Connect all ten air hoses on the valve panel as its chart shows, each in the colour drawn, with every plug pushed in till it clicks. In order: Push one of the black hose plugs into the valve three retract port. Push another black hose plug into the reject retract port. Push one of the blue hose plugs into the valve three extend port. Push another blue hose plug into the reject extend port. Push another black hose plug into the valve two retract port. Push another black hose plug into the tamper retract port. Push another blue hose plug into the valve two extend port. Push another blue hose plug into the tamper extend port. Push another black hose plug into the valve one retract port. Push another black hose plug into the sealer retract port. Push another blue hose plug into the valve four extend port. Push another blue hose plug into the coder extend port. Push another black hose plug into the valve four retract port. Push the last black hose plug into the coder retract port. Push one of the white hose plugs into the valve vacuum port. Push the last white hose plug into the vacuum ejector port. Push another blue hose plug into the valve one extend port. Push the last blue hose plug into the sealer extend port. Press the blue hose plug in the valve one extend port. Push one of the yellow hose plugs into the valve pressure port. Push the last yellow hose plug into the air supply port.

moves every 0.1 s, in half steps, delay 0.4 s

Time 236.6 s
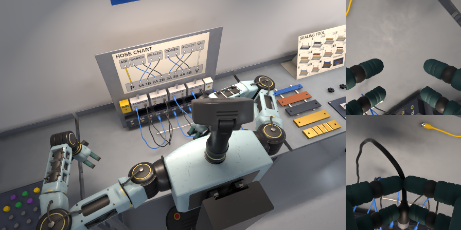C552 R530721388498600500417498444000t519493608i519507608m481512607r481489607e597680420 L400726359508599512415501552040t519528613i519472613m481472612r481528612e416670278

R440522648504512501500e448500513
R445520644504508501500e444498511
R454520631e442496510
R464524615
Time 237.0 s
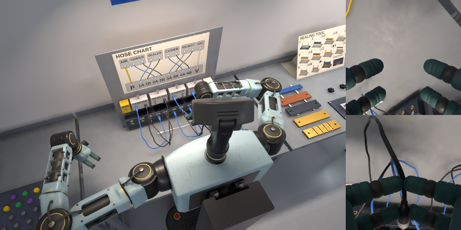C552 R527725410499600500409499458000t519493608i519507608m481512607r481489607e604682418 L400726359508599512415501552040t519528613i519472613m481472612r481528612e416670278

R471526592
R480522570
R488516543
hold
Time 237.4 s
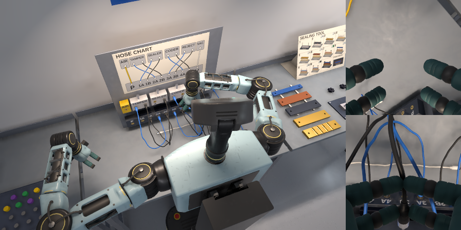C552 R519728430500600500408500462000t519493608i519507608m481512607r481489607e595682420 L400726359508599512415501552040t519528613i519472613m481472612r481528612e416670278

hold
hold
hold
R503500500
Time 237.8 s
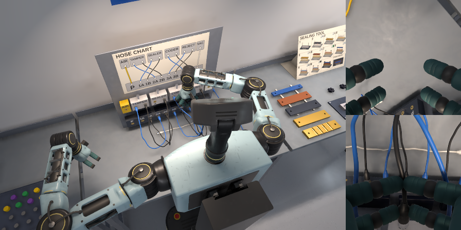C552 R514732443499600501408500462000t519493608i519507608m481512607r481489607e588683421 L400726359508599512415501552040t519528613i519472613m481472612r481528612e416671278

hold
hold
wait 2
R503498506
R499498513
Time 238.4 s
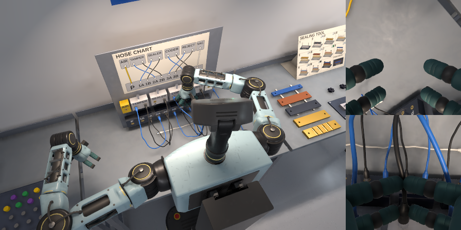C552 R514732444499600502408500462000t519493608i519507608m481512607r481489607e588683421 L400726359508599512415501552040t519528613i519472613m481472612r481528612e416671278

R497498519
R495498520
R495498520
R495496520
R495496520
R496498523
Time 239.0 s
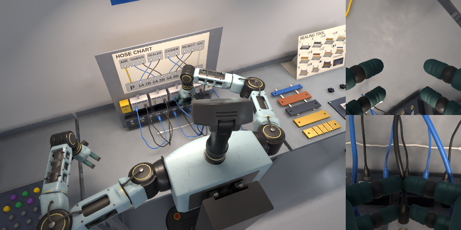C552 R514732446499600502408500462000t519493608i519507608m481512607r481489607e587683421 L400726359508599512415501552040t519528613i519472613m481472612r481528612e416671278

R496500523
R496502523
hold
R497502516
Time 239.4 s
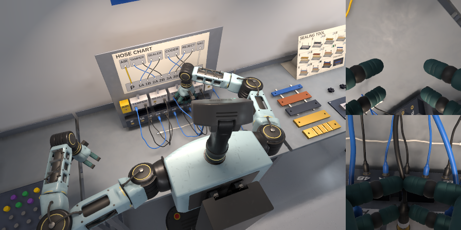C552 R513732448499600501408500462000t519493608i519507608m481512608r481489607e585683421 L400726359508599512415501552040t519528613i519472613m481472612r481528612e416671278

R500500506
R503500500
R504500498
hold
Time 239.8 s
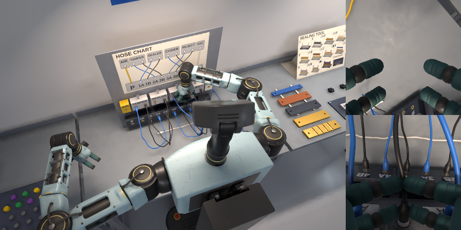C552 R512732450499600502408500462000t519493608i519507608m481512608r481489607e583683421 L400726358508599513415500552040t519528613i519472613m481472612r481528612e416671278

hold
hold
hold
Rt500506496i500491493m500490493r500509494
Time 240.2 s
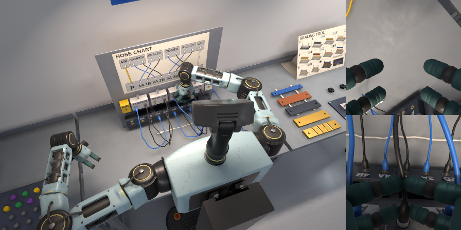C552 R512732450499600502408500462000t519493608i519507608m481512608r481489607e584683421 L400726359508599512415501552040t519528613i519472613m481472612r481528612e416671279

Rt500499498i500499497m500497497r500502497
Rt500490501i500509501m500505501r500494501
Rt500487501i500512501m500507501r500492501
Rt500488501i500513501m500508501r500491502
Rt500495501i500508501m500505501r500495502
Ri500503501r500498501
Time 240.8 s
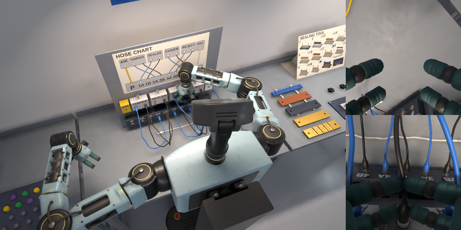C552 R512732450499600502408500462000t519492607i519508607m481513608r481488607e584683421 L400726359508599512415501552040t519528613i519472613m481472612r481528612e416671278

Rm500500501
Ri500499500m500499500
hold
hold
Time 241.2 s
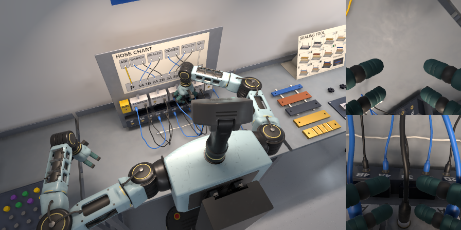C552 R512732450499600502408500462025t519479609i519521609m481520609r481480609e584683421 L400726359508599512415501552040t519528613i519472613m481472612r481528612e416671278

R504480496t500492503i500508503m500508503r500492503
R511462491500504500500
R540444482500518500500i500507503r500493503
R574440475500536500500e569474498
R614448469500558500500
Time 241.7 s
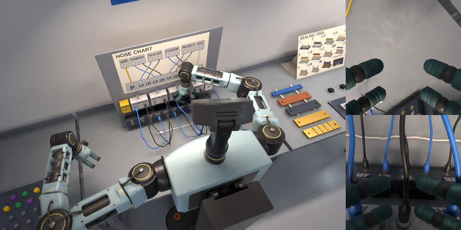C552 R512732450499600502408500462024t519479609i519520609m481520609r481480609e584683421 L400726359508599512415501552040t519528613i519472613m481472612r481528612e416671278

R645458464497574500500
R664470462496584499500
R669480464496588499500
R667506479496590499500
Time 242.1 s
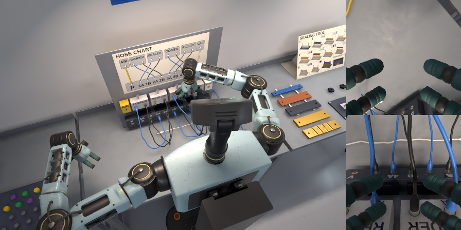C552 R517725448499600502405500469039t519472612i519528612m481527612r481472612e589680421 L399726359508599512415501552040t519528613i519472613m481472612r481528612e416671278

R661534497496590499500
R643570524494586500500
R626598546494578500500
R605618563497570500500e538524467
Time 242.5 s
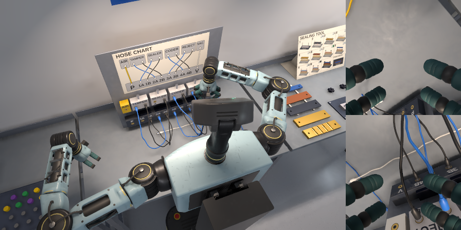C552 R543719443499600502401499516040t519472612i519528613m481528612r481472613e611679416 L400726359508599512415501552040t519528613i519472613m481472612r481528612e416671278

R593626570499564499500e522522479
R587632573499562499500
R585632573500560500500
R583630572503558500500
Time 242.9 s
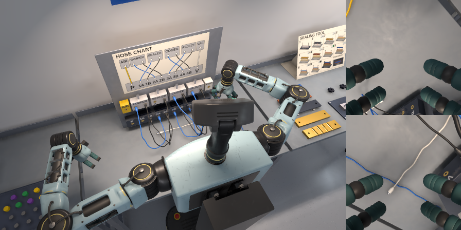C552 R565730447499600500419499559040t519472612i519528613m481528612r481472613e628682406 L400726359508599512415501552040t519528613i519472613m481472612r481528612e416671278

R579624568503556500500
R567604557503546500500
R550578543503534500500
R531546525503520500500
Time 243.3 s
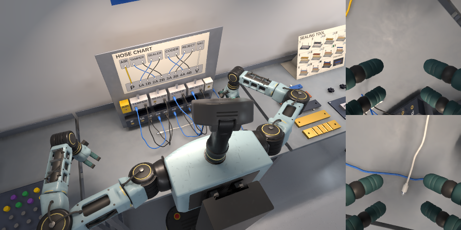C552 R579750459499600498444501583040t519472612i519528613m481528612r481472613e631686403 L400726359508599512415501552040t519528613i519472613m481472612r481528612e416671278

hold
R504506504503504500500
R501500499
hold
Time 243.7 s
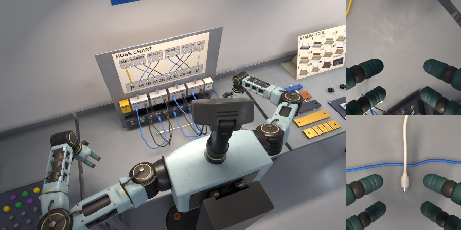C552 R589767468498600498466501594040t519472612i519528613m481528612r481472613e628691405 L400726359508599512415501552040t519528613i519472613m481472612r481528612e416670278

hold
R497514497t500503497i500493496m500497497r500507496
R491530495500498500500
R487550491i500498498r500502498
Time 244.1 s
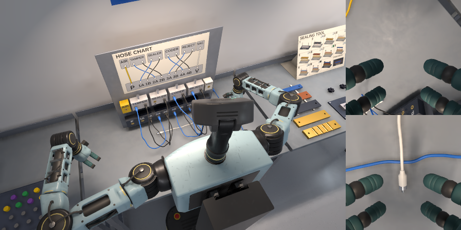C552 R590768469498600499468500595040t519472612i519528613m481528612r481472613e627692405 L400726359508599512415501552040t519528613i519472613m481472612r481528612e416670278

R484562491500496500500t500504499i500498499m500496499r500503499
R488560492t500501500m500499500r500501499
R494552495t500503498i500494497m500496498r500506497
R498544496t500501499i500499499m500499499r500501499
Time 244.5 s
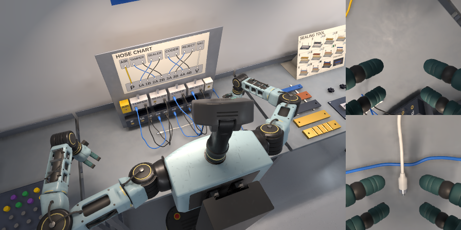C552 R589771469498600499468500595032t519475610i519523610m481525610r481477610e626693405 L400726359508599512415501552040t519528613i519472613m481472612r481528612e416670278

R500536497t500504498i500495497m500494497r500505497
R500524497t500507497i500491495m500490495r500509495
R500512497503500500500t500499501i500501501m500501501r500499501
Rt500498502m500503503r500496503
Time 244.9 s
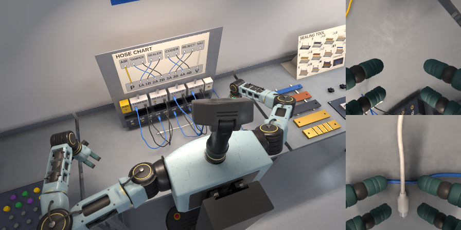C552 R587780468498600499467501594027t519477608i519520608m481523609r481480608e623697406 L400726359508599512415501552040t519528613i519472613m481472612r481528612e416670278

hold
Rr500496503
Rt500498502i500502501m500503502r500496502
Ri500502502m500504503r500496503
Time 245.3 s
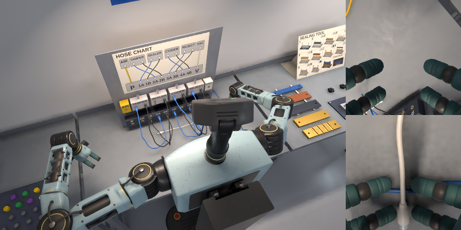C552 R587784468498600499467500594017t519482607i519515606m481517606r481485605e622699406 L400726359508599512415501552040t519528613i519472613m481472612r481528612e416670278

Rt500504501i500496501m500497502r500503502
hold
Rt500505501m500496501r500504501
Rt500505501i500495501m500496501r500504501
Rt500505501m500496501r500504501
Rt500505500i500495500m500496501r500504501
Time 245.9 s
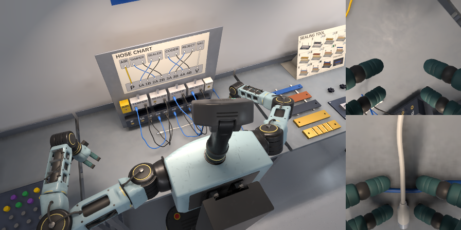C552 R587783467499600500467499594023t519480609i519520609m481519608r481481608e622699406 L400726359508599512415501552040t519528613i519472613m481472612r481528612e416670278

Rt500505500i500495500m500501501r500499501
Rt500505500i500495500
Rt500505500i500495500
Rt500505500i500495500
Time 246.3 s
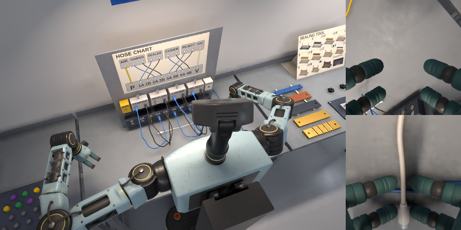C552 R587783467499600500467499594010t519487609i519514609m481514608r481486608e622699406 L400726359508599512415501552040t519528613i519472613m481472612r481528612e416671278

Rt500501499i500497498m500498499r500502499
Rt500505496i500492494m500492495r500508495
Rt500508493i500487490m500487491r500513491
Ri500487489m500487491r500513491
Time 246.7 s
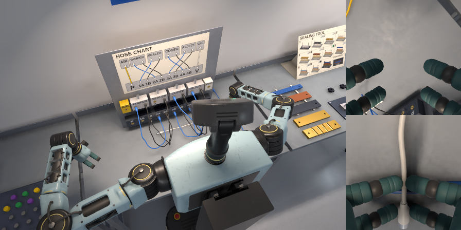C552 R587783467499600500467499594001t519492609i519510609m481514608r481486608e622699406 L400726359508599512415501552040t519528613i519472613m481472612r481528612e416671278

Ri500487490r500512492
Ri500487491m500488492
hold
hold
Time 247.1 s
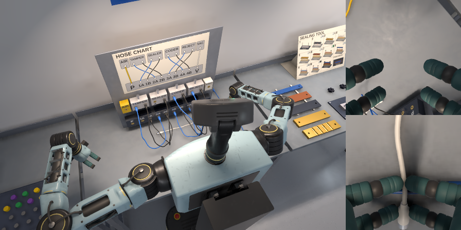C552 R586784468498600500467499594000t519493608i519509608m481513608r481488607e622699406 L400726359508599512415501552040t519528613i519472613m481472612r481528612e416671279

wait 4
R504484498e506488500
R505460494e515476498
R510432480
R518412457500498500500
R535396432501490501500
R552380418501478501500
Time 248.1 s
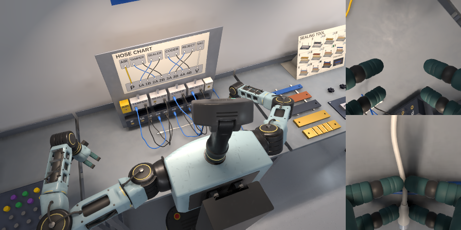C552 R587784467498600500467500594000t519493608i519509608m481512607r481489607e622699406 L400726359508599512415501552040t519528613i519472613m481472612r481528612e416671278

R569356436506458503500
R579334466509442502500
R585318496510430504500
R587308511512422505500
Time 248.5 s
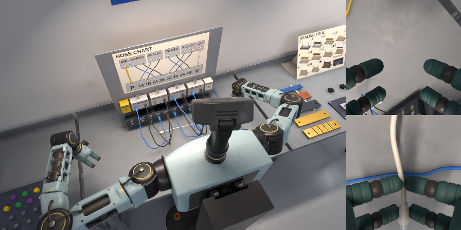C552 R588774464499600500466499594000t519493608i519508608m481512608r481489607e631692402 L400726359508599512415501552040t519528613i519472613m481472612r481528612e416670278

R586304518512420508500
R587302520512418508500
R589300521510418509500
R585306520509420511500
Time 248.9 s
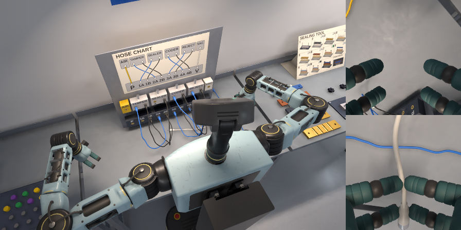C552 R600747456496600506442493581000t519493608i519508608m481512608r481489607e643682389 L400726359508599512415501552040t519528613i519472613m481472612r481528612e416670278

R566336514506434511500
R544372505503448511500
R527400500502462510500e474480538
R518412500499466510500t500508494e473464533
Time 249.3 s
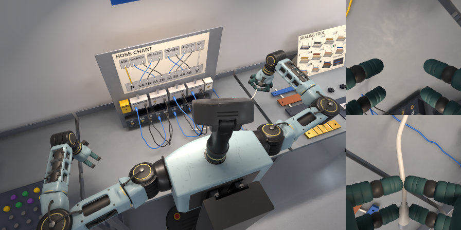C552 R614716459489599509414486548000t519493608i519507608m481512608r481489607e647676384 L400726359508599512415501552040t519528613i519472613m481472612r481528612e416670278

R513416498499470510500e476442527
R492414488495474514500e479420511
R469410475491478519500e480406498
R451406464486482522500e475398491
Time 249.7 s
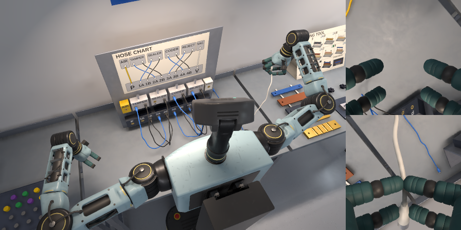C552 R622693461480598507404479518000t519493608i519507608m481512608r481489607e643674390 L400726359508599512415501552040t519528613i519472613m481472612r481528612e416670278

R436442458486484522500e489430482
R417512452488484522500e514486475
R406592455492482517500
R409654461498480511500
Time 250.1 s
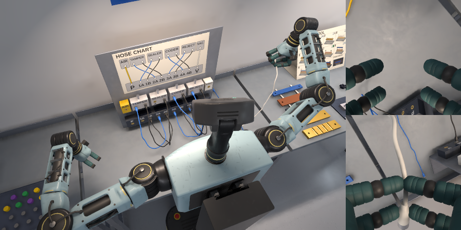C552 R622682461473596502404473505000t519494608i519507608m481512608r481489607e640664393 L400726359508599512415501552040t519528613i519472613m481472612r481528612e416671278

R420686469503480508500
R428698473506480505500
R429702474509480505500
R429702474509480505500
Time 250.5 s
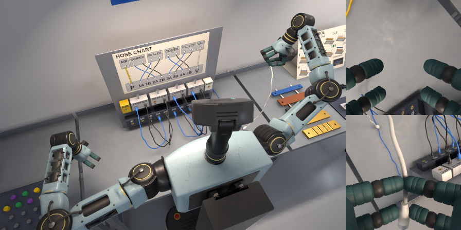C552 R609678454462592491408461497000t519494608i519507608m481512608r481489607e640658389 L400726359508599512415501552040t519528613i519472613m481472612r481528612e416671278

R431704472510482504500
R432704474510482504500e494532516 Le499500499
R431702475512482505500e483526533
R427698480512482505500e467526554
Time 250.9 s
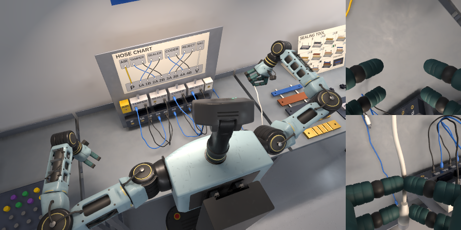C552 R596708450460591488410459486000t519494608i519507608m481512608r481489607e645670385 L400726359508599512415501552040t519528613i519472613m481472612r481528612e416671278

R412674496510484504500e446522575 Le499504501
R391634520509488502500
R372588541506494503500
R362550551
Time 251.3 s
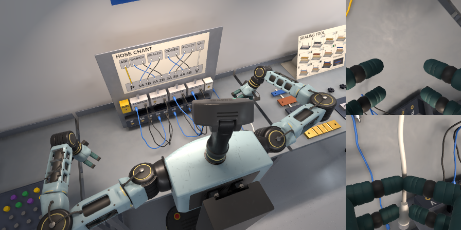C552 R585740446460591488413458475000t519494608i519507608m481512608r481489607e644675388 L400726359508599512415500552040t519528613i519472613m481472612r481528612e416671278

R372526546
R393512532
R426504517
R458502505
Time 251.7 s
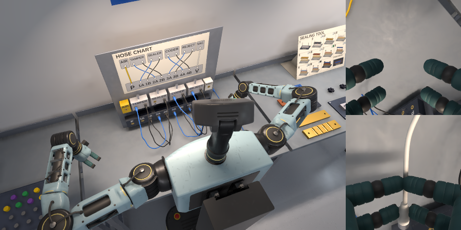C552 R570763448459591488416458467000t519494608i519507607m481512608r481489607e633678402 L400726359508599512415500552040t519528613i519472613m481472612r481528612e416671278

hold
hold
hold
hold
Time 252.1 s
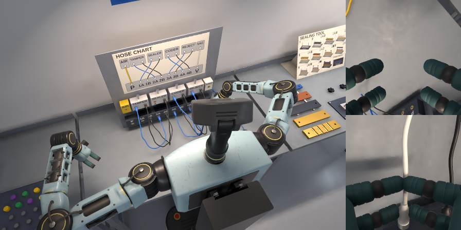C552 R551767455459591488416458466000t519494608i519506607m481512608r481489607e620680412 L400726359508599512415501552040t519528613i519472613m481472612r481528612e416671278

hold
Re494492503
hold
R501498499
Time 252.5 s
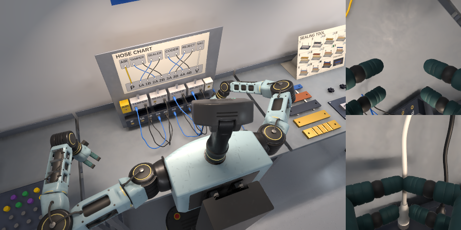C552 R549767455459590489416458466000t519494608i519506607m481512608r481489607e618680412 L400726359508599512415501552040t519528613i519472613m481472612r481528612e416671278

hold
hold
R499498504
R498498511
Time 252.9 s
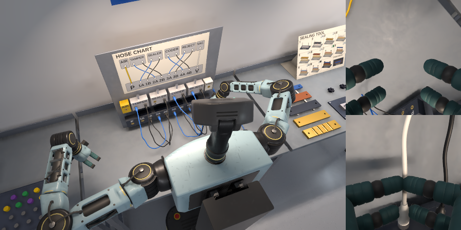C552 R549767455459590489416457466000t519494608i519506607m481512608r481489607e618680413 L400726359508599512415501552040t519528613i519472613m481472612r481528612e416670278

R495498517
R495498520
R494498522
R495496520
